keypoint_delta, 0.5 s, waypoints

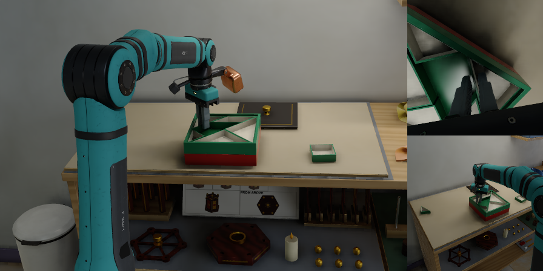R -43 677 1487, 0 100 0, -59 0 81, 12. Camera 1556, -3 43 90, 100 6 0

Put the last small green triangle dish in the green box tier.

R460460530500500500500500500
